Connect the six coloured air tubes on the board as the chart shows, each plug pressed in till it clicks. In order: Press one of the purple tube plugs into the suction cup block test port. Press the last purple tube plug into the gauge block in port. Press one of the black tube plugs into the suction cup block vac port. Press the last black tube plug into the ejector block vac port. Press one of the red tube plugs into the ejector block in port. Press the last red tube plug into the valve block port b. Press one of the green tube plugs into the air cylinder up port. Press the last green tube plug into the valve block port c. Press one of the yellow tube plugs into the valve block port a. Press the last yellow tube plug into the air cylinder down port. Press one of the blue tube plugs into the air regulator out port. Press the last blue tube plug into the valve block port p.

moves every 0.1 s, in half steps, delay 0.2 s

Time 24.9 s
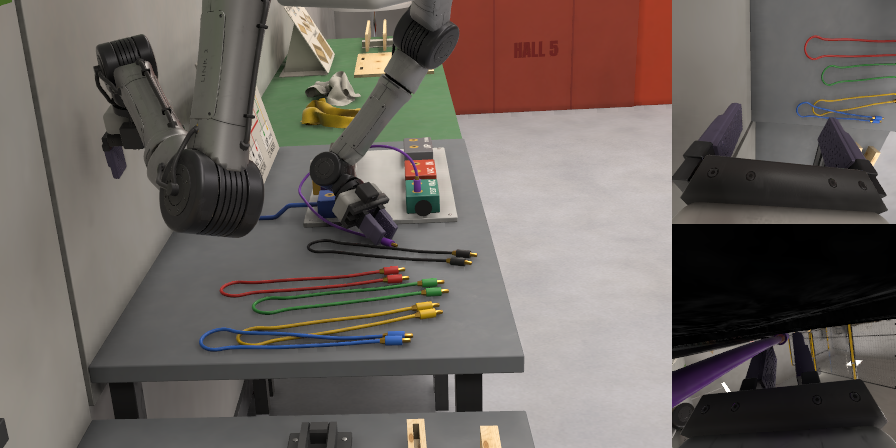C521 R516664656554554436576502565017e541575692 L423603585502597524599501486094e459588507

hold
hold
R500500500500500500500
hold
hold
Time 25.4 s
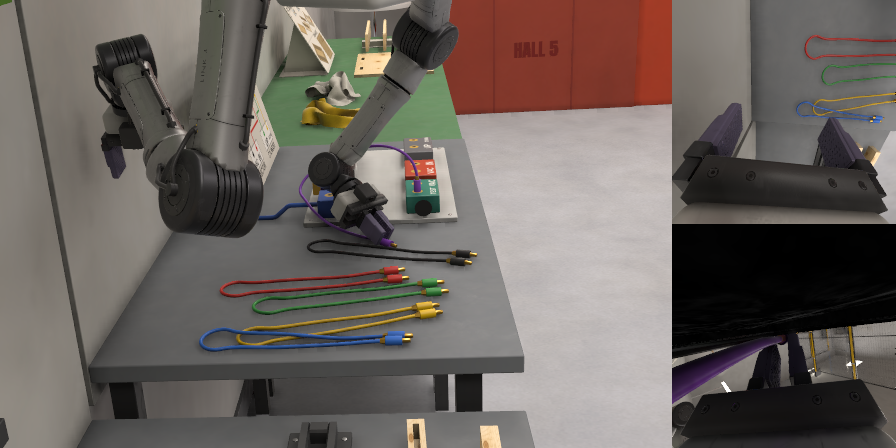C521 R516664656554554436576502565013e541575692 L423603585502597524599501486094e459588507

hold
R500500500500500500500
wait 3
R500500500500500500510
R500500500500500500509
hold
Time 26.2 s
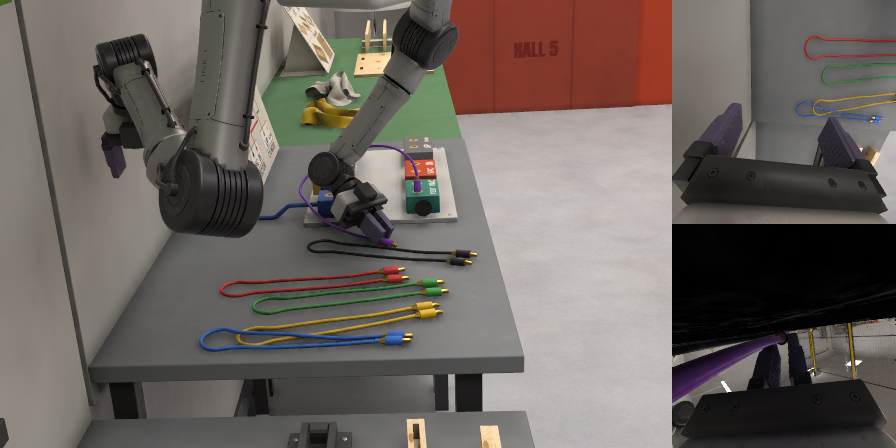C521 R516664656554554435576502565013e541575692 L423603585502597524599501486094e458588507

hold
hold
hold
R500500500502500499500
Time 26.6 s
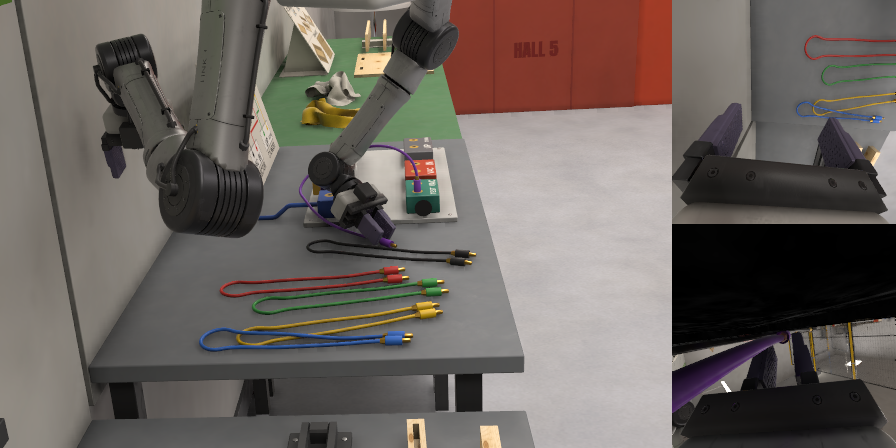C521 R516664656554554435576502566022e541575692 L423603585502597524599501486094e459588507

R504492503506502499500
R506486503
R510488501
R507498496
R503512494
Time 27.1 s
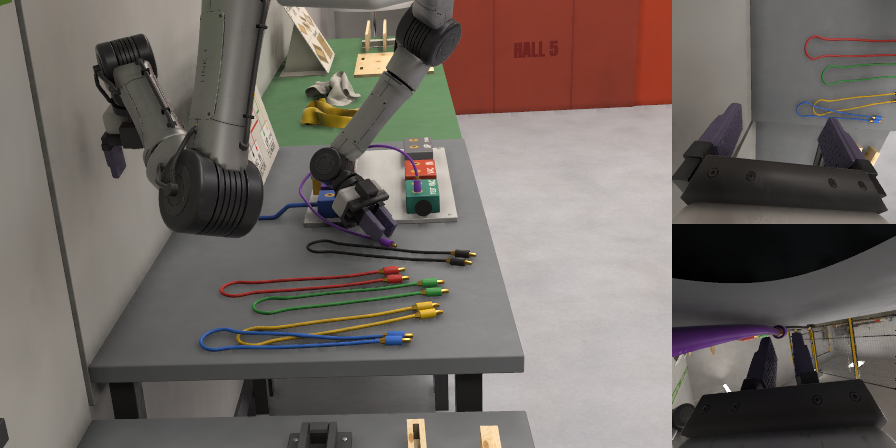C521 R517662656554555437576500565022e543574693 L424603586502597524599501486094e459588507

R501520497500500500478
R499518498
R500510500
R500510500502500499500
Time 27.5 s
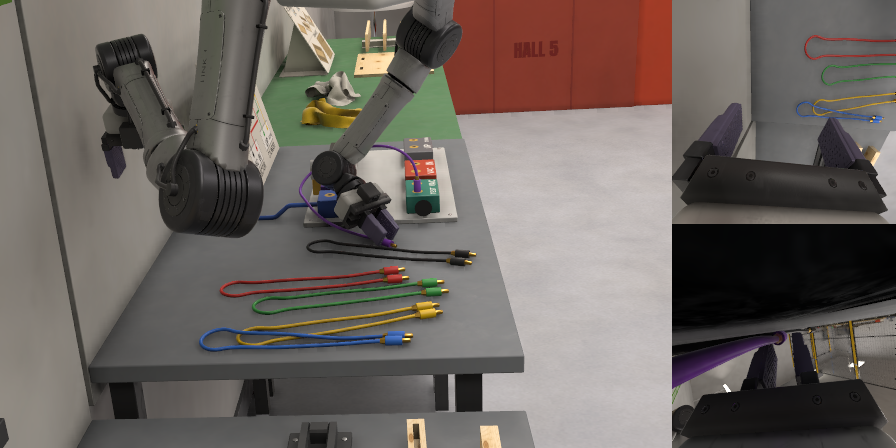C521 R517664655554555436576500565022e543574692 L423603585502597524599501486094e459588507

hold
hold
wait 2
R502490499501500502500
R500470500505498504500
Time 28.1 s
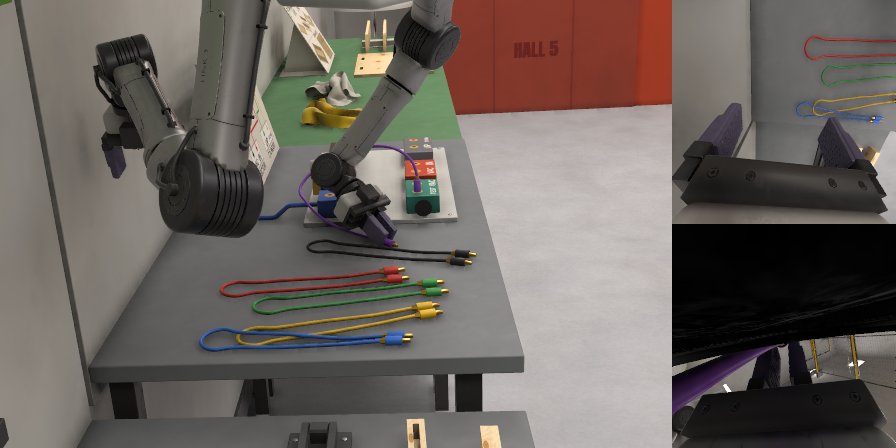C521 R517665656554555437576500565013e542575691 L423603586502597524599501486094e459588507

R498442505511498512500
R497420511518496520500
R494406519524494528500
R488400525530494534500
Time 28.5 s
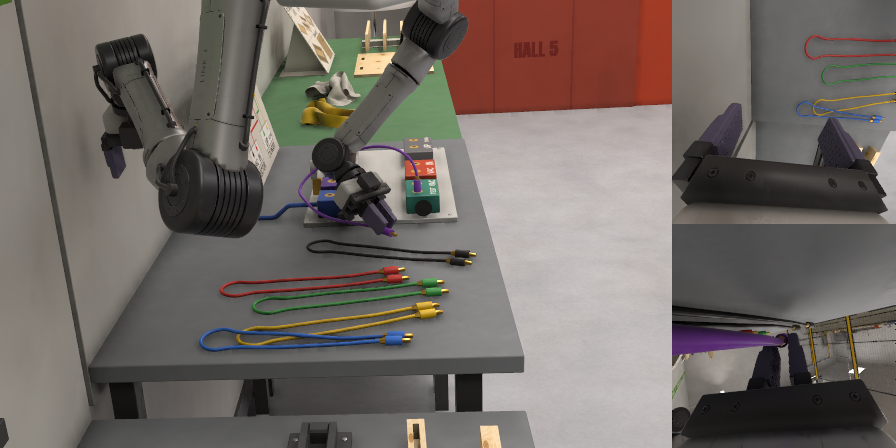C521 R517657656552562441575501566013e546571696 L423603585502597524599501486094e459588507

R483400536533494539500e557418558
R481402549533494539500
R475410564533492539500
R470420575535492540500
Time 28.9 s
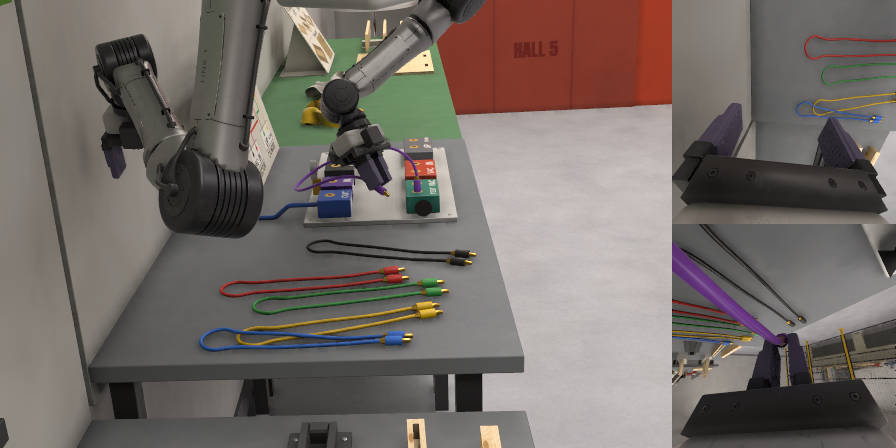C521 R515637662536584459571504570013e559556709 L423603585502597524599501486094e458588507

R468436588535492540500
R465450599535492540500
R460468606535492540500
R457486610535494540500
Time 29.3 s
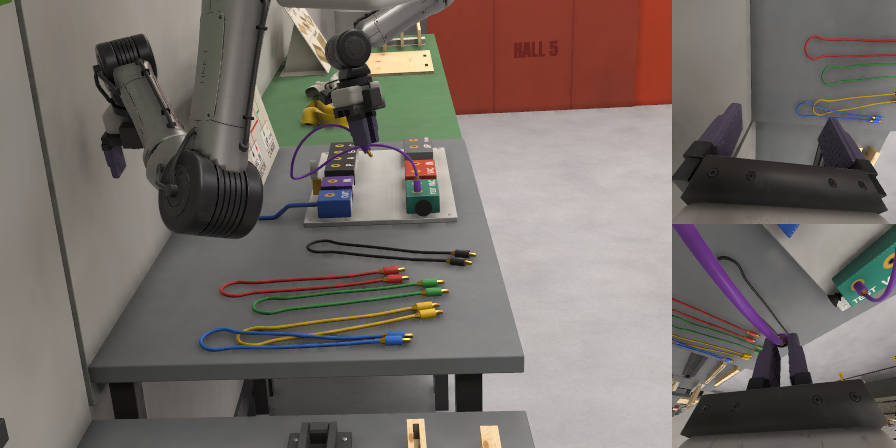C521 R509621678511598483566506575013e569541715 L423603585502597524599501486094e458588507

R460506611535494540500
R461522608535492540500
R463542600534492538500
R466560592534494538500e497526490
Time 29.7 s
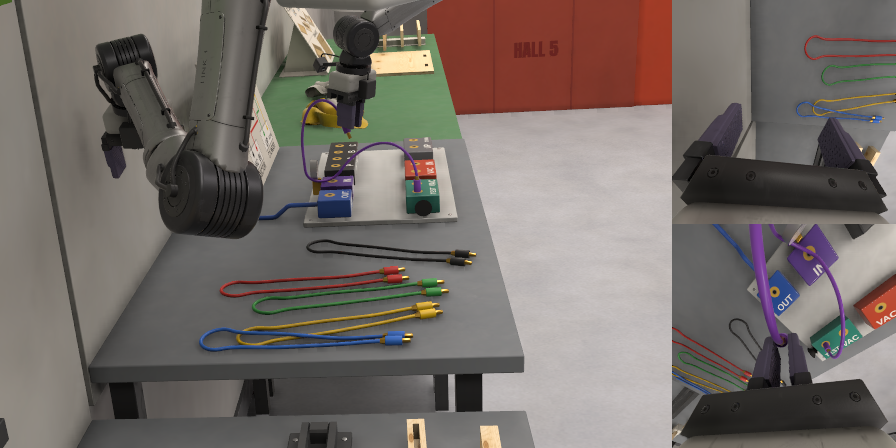C521 R499620704480597511560504580013e577534716 L424603585502597524599501486094e458588507

R473578576529494532500e487544484
R479588562521494525500
R487590539513498516500
R494578522507500508500
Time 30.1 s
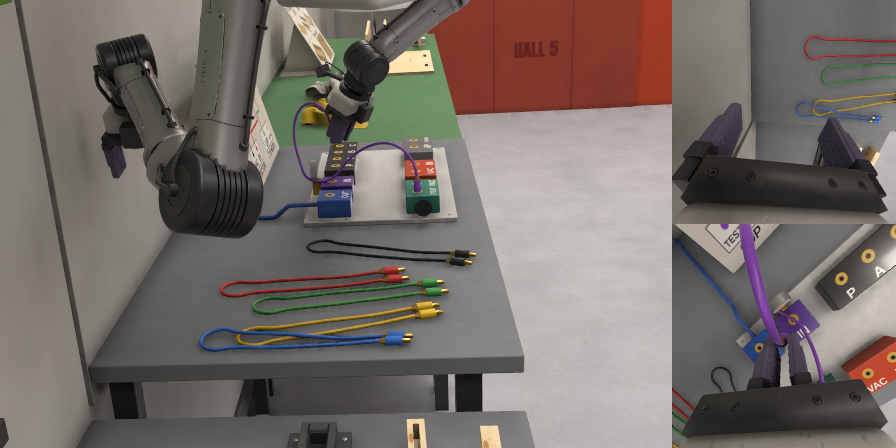C521 R494632719460588527556500583013e576539714 L423603586502597524599501486094e458588507

R498556508
R500532504
R501514502
hold
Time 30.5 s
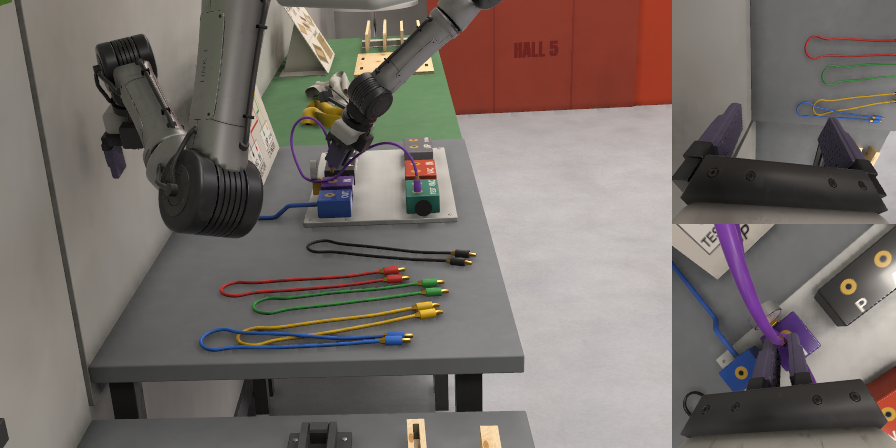C521 R492646723455584530555500583013e572550710 L423603585502597524599501486094e458588507

hold
R499508498501500502500
R498514496502500504500
R500518496502500504500
R501518497502500504500
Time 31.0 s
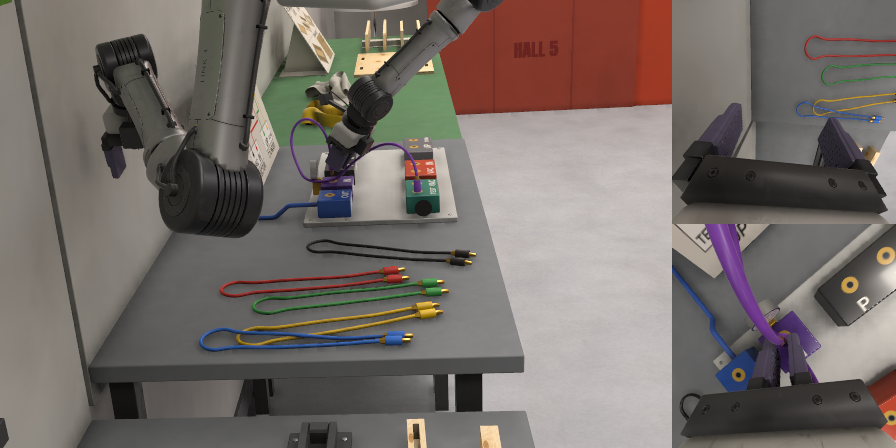C521 R492648723454584530555500583013e572552708 L423603586502597524599501486094e459588507

R502516499
R503516496
R501510497
hold
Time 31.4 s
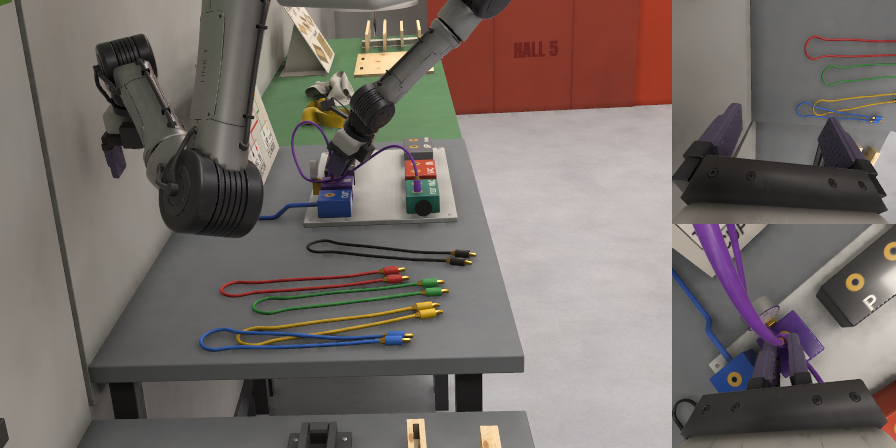C521 R492651723453582531555500583013e572555706 L423603586502597524599501486094e459588507

hold
R503512496498500496500
R504518495
R504520495497502495500
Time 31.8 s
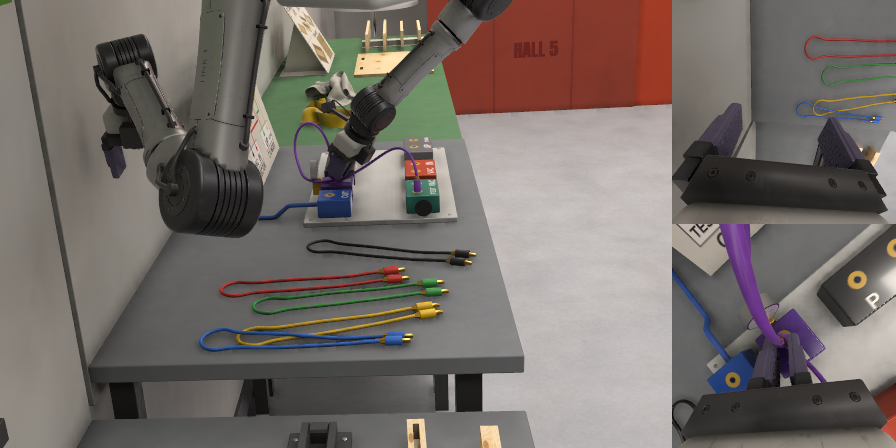C521 R492651723453582531555500583013e571555706 L423603586502597524599501486094e459588507

R504518495495502491500
R504518495493500488500
R504518495494500489500
R506520494500500500500
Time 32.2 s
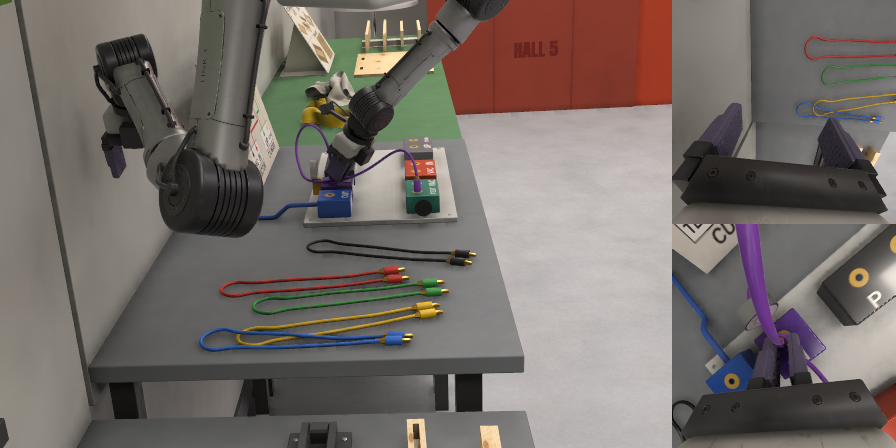C521 R492652723456585530555500583014e570554707 L423603586502597524599501486094e459588507

R509522491505500509500e511520483
hold
R506522494498500496500
hold
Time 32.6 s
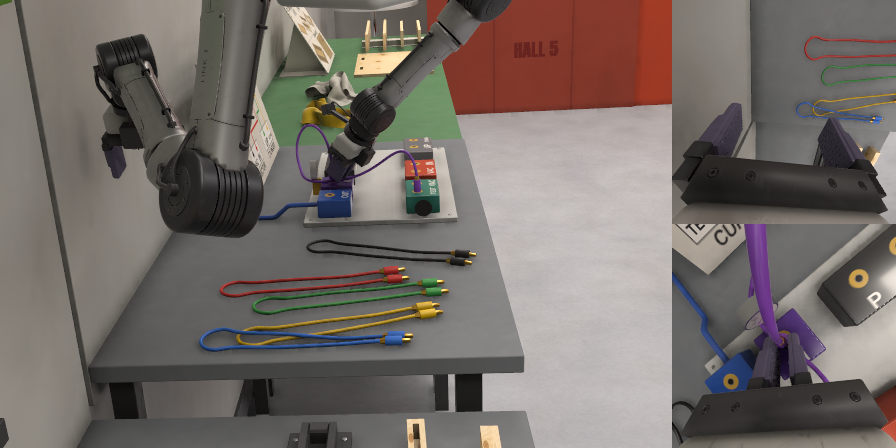C521 R492652723452581532555499583014e571556706 L423603586502597524599501486094e459588507

hold
hold
R503512496
R501502497
R501500497492500489500
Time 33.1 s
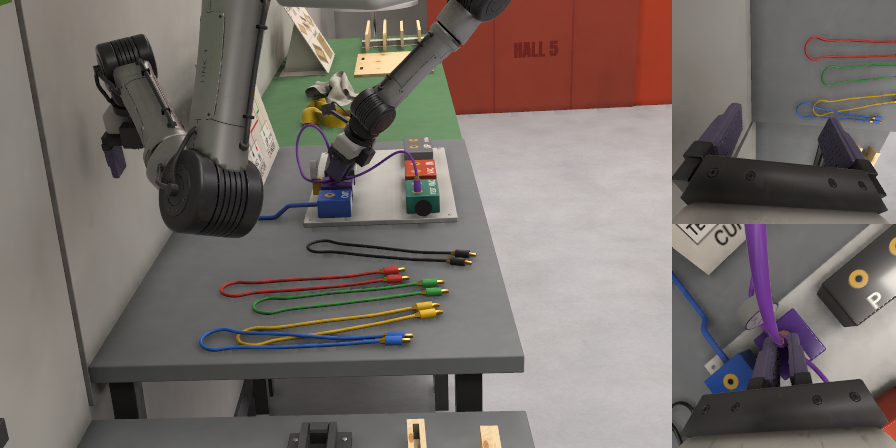C521 R492652723453582532555500583014e571556706 L423603586502597524599501486094e459588507

R501500497483500477500
R503498496477500467500
R504498495477500467500
hold
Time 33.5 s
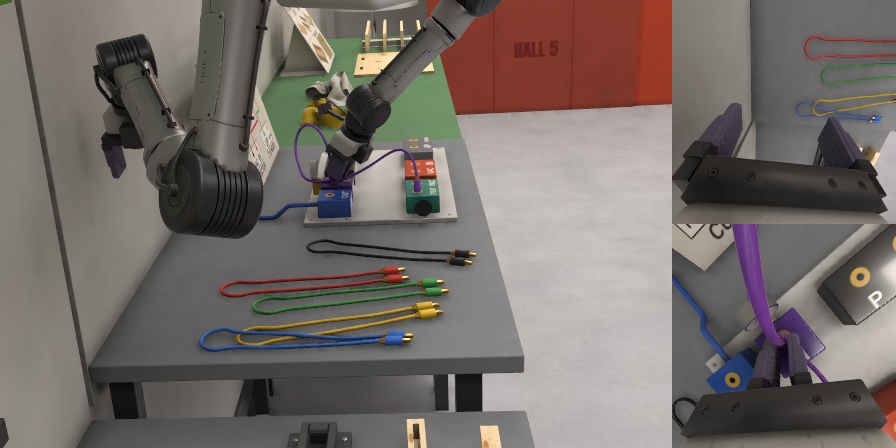C521 R492652723462589525555500583014e564550712 L423603586502597524599501486094e458588507

R505500497497500495500
R504502498501500502500
R504502498
hold
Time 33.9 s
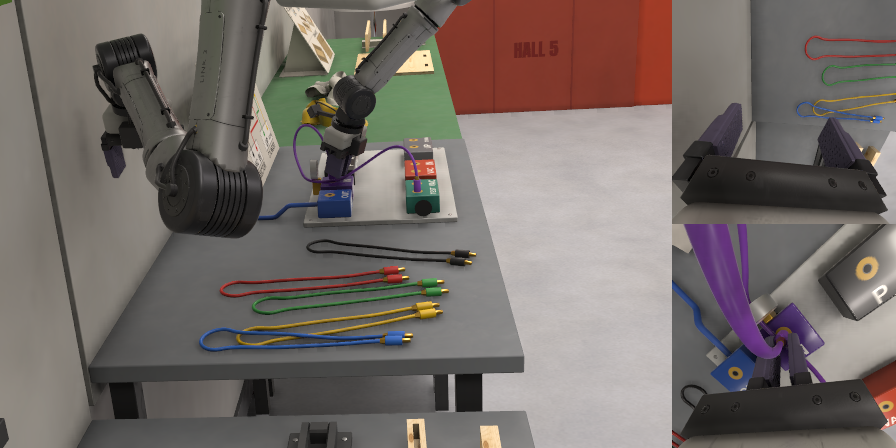C521 R492651723472594519555500583014e561548714 L423603586502597524599501486094e458588507

hold
R504508495499502498500
R508514493497502495500
R510516493496500493500
R508518493495500491500
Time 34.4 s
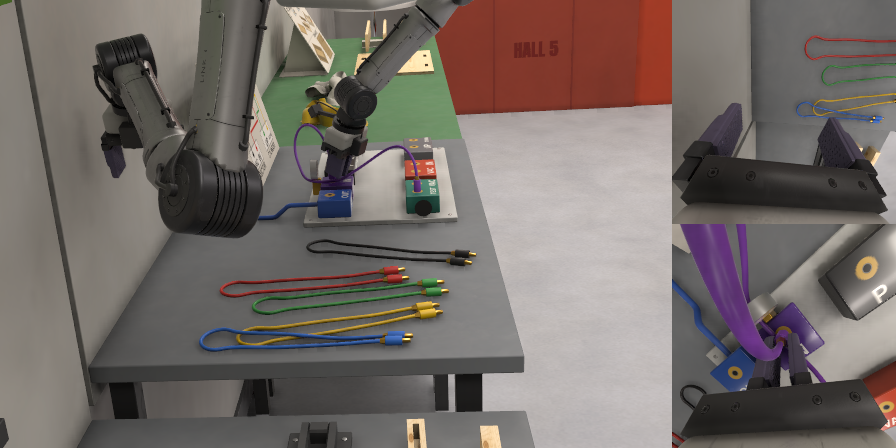C521 R492651723472594519556500583013e561548713 L423603586502597524599501486094e458588507

R506518494493500488500
R506518494492500486500e467498507
R510520493499500498500
R513522491508500511500
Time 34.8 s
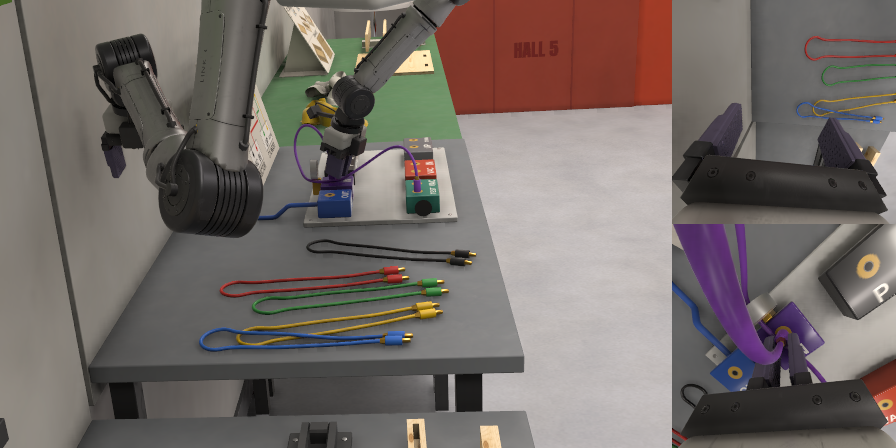C521 R492652723475595517555500583014e559548714 L423603586502597524599501486094e459588507

R511522492
R506516494499500498500
R504512495494500494500
hold
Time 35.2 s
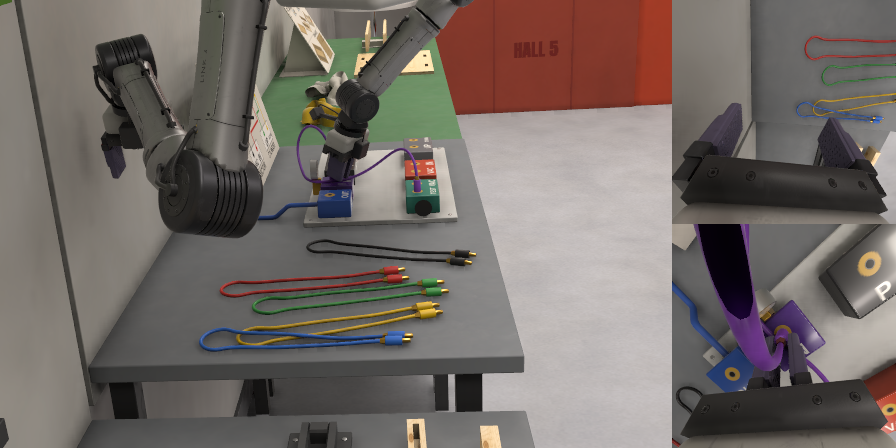C521 R493653722471594520555499583014e561549713 L423603586502597524599501486094e459588507

hold
R503506496
R500502500500502500510
R500500500
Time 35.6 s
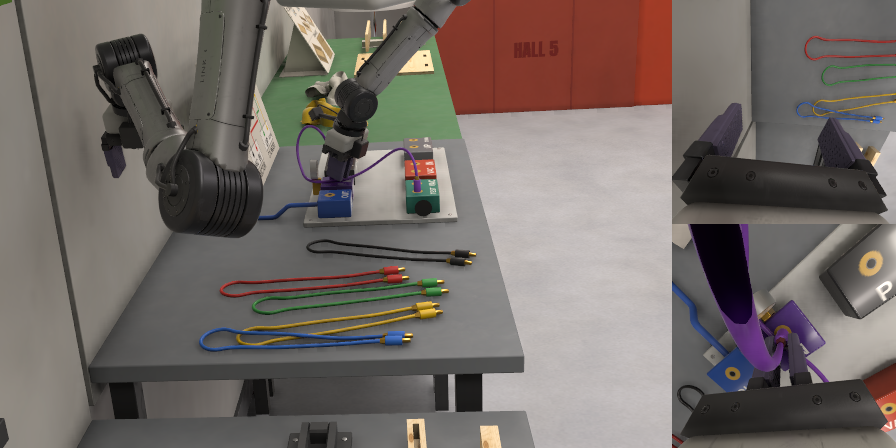C521 R493653722473594518555500584013e560548714 L423603586502597524599501486094e458588507

hold
R500500500500500500500
hold
hold
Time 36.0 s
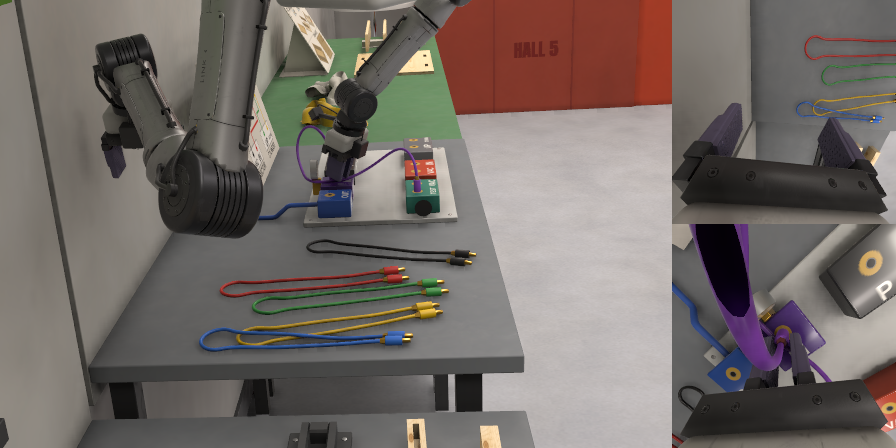C521 R493653722473594518555500583023e560548714 L423603585502597524599501486094e458588507

hold
R502494499
R504486498
R506468499
R508448498500500500519
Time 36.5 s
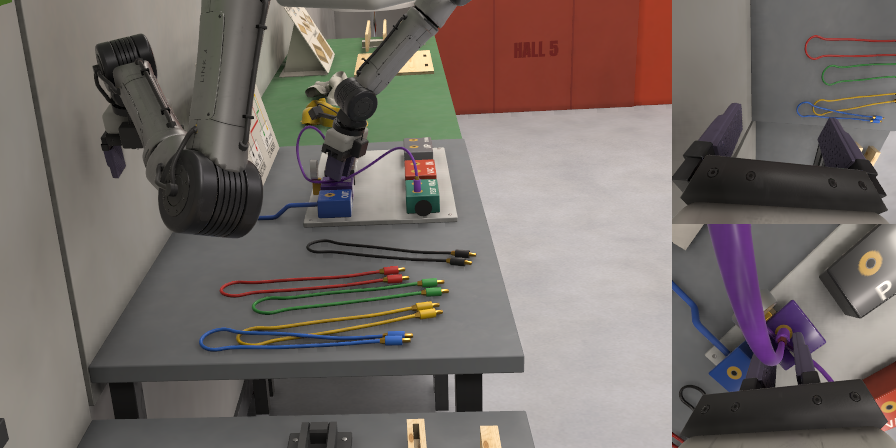C521 R493652722473594518555500583023e560548714 L423603585502597524599501486094e458588507

R507424496
R505408493498500496500
R511402478494498489500e528438519
R519408460489496481500
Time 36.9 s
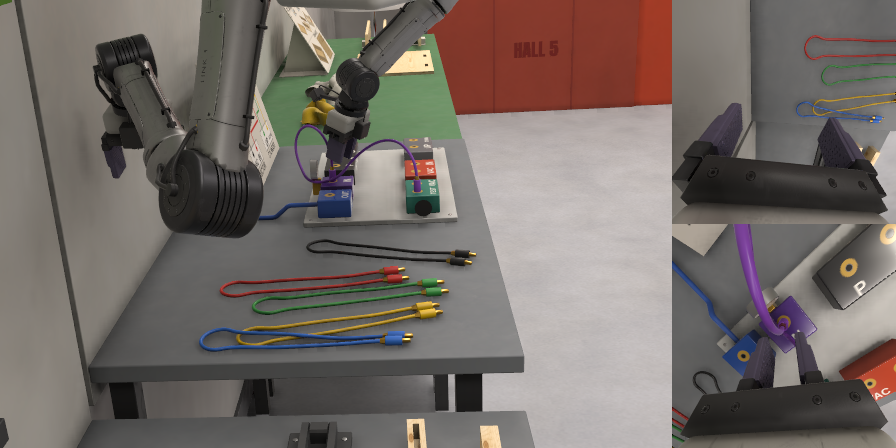C521 R494640721473594518556500583032e566542716 L423603585502597524599501486094e458588507

R532428433483494468500
R544450410477494458500
R552468394474492453500
R558480389476492452500
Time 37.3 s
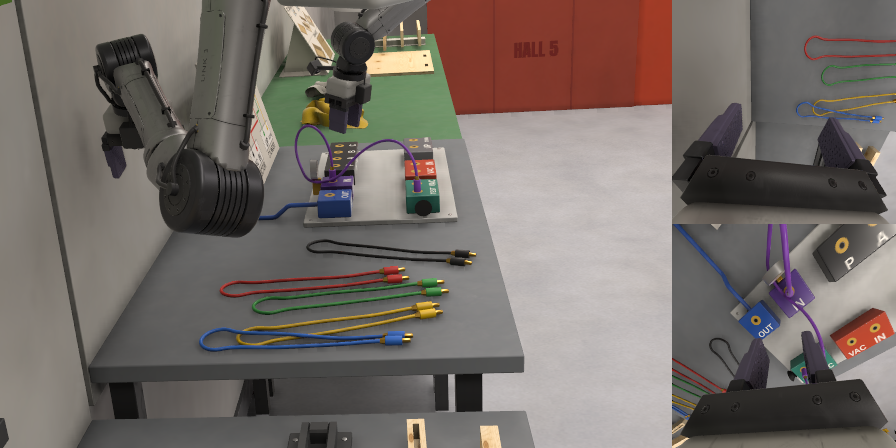C521 R500622711489599509553498585042e571530719 L424603586502597524599501486094e459588507

R558490384475492450500e463518504
R559492383473494451500e454522503
R558496384473492451500e451534497
R559498386475492450500e450544491
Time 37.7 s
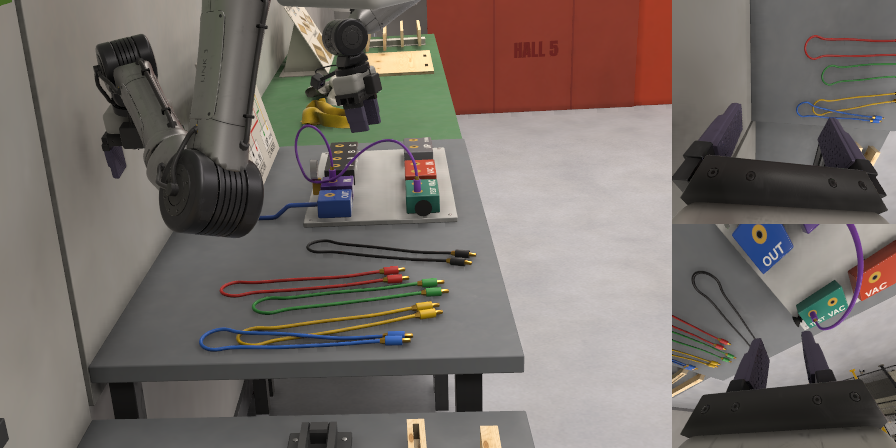C521 R513618686526596490547496588042e565532720 L423603585502597524599501486094e459588507

R558502384474492448500e444554485
R556506385473494451500e446560480
R556514390474494453500e446566472
R553526396478494455500
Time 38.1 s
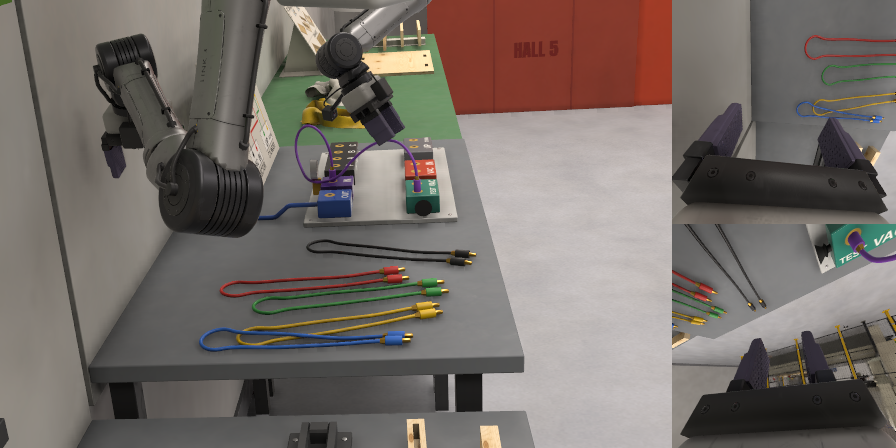C521 R523618665554581478541497591042e557539718 L423603585502597524599501486094e459588507

R542548413483494464500
R532572433487496475500
R519596460492498486500
R508612482
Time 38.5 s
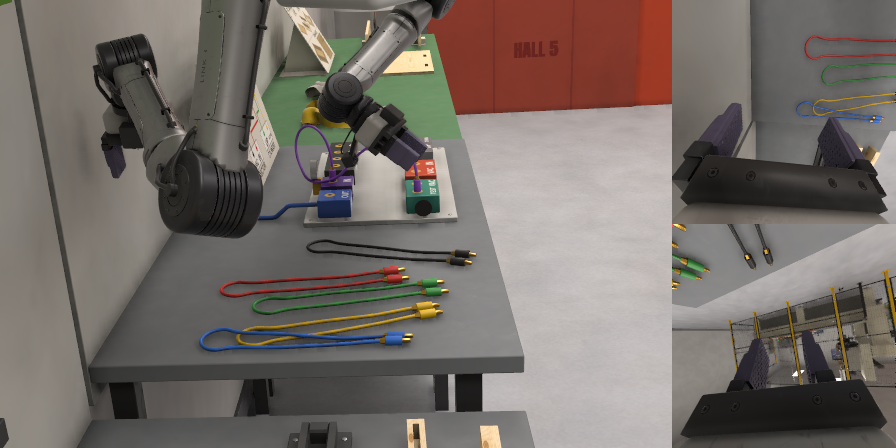C521 R534628644577557470537499593042e545557709 L423603585502597524599501486094e458588507

R503614496
R502604499498500501500
R500580500
R498552501501500502500
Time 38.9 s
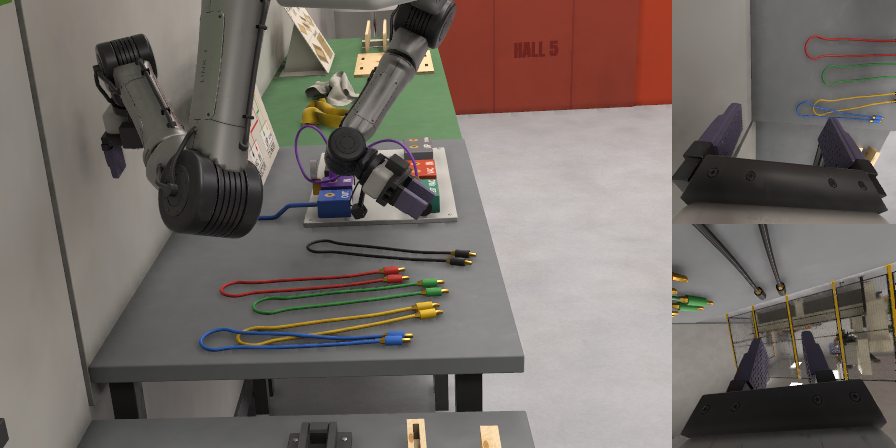C521 R535648642578554470536500593042e542567701 L423603585502597524599501486094e458588507

R498526501
hold
hold
hold
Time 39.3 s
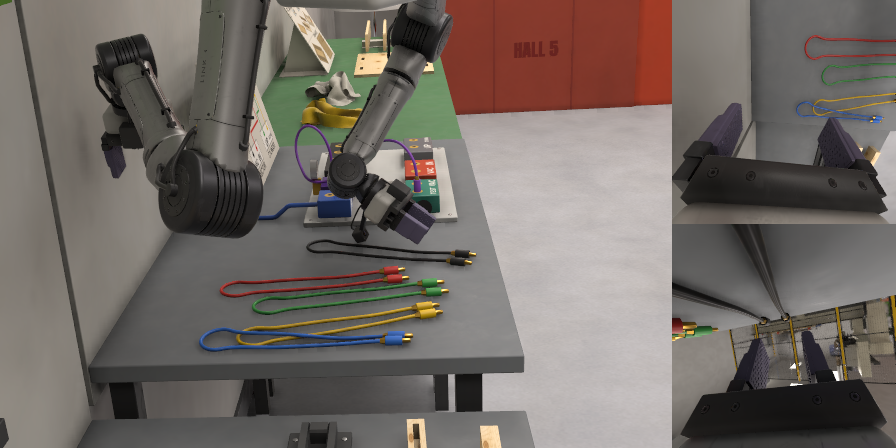C521 R535657642578554470536500593042e539573694 L423603585502597524599501486094e458588507

R510502497500500500482
R521504493e505498502
R541506487
R550508484500498500500
R557510483
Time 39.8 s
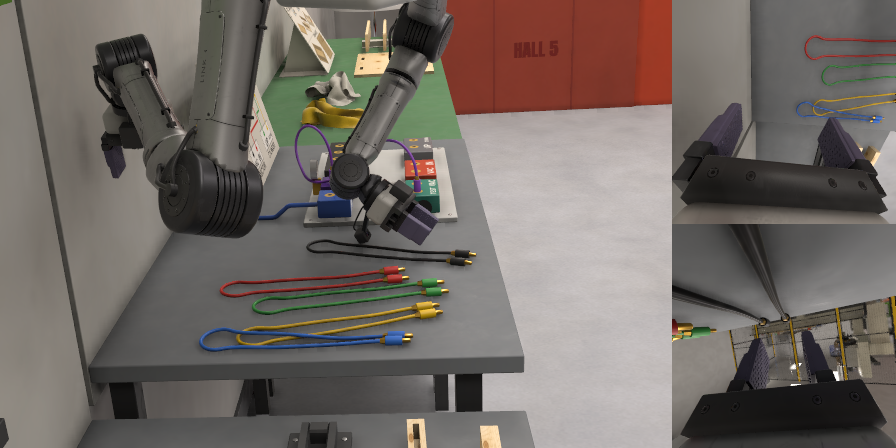C521 R537658641578554470536500593042e540573694 L423603585502597524599501486094e458588507

R552512483501498502500
R539514488501498502500
R523518492
R507522496
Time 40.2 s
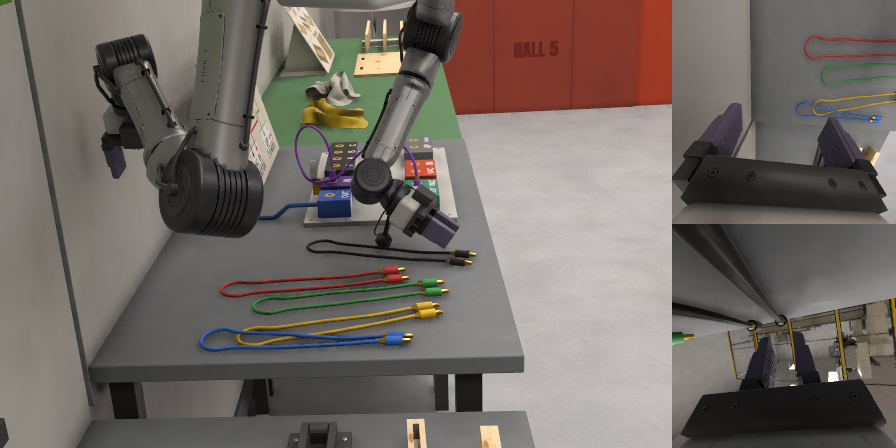C521 R547660638578555471535500594024e545573694 L423603585502597524599501486094e459588507

R502522499
R499518498
R500512500
R498506501
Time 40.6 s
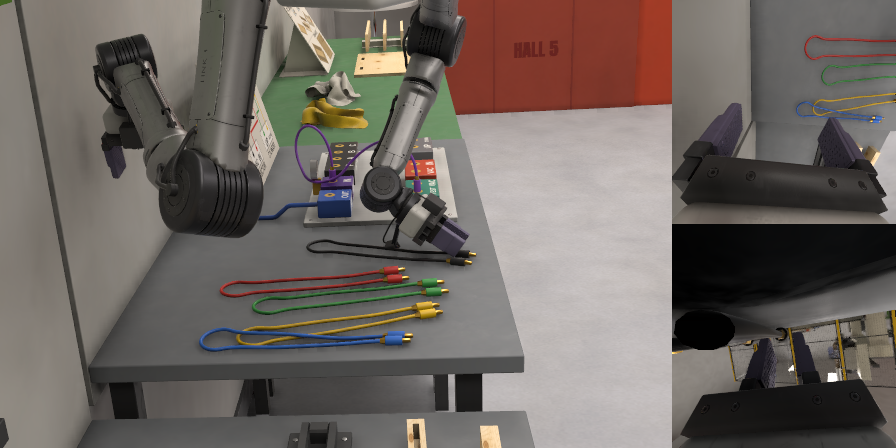C521 R550664637578555471535500594024e546575691 L423603585502597524599501486094e459588507

hold
hold
R500502500500500500476
hold
hold
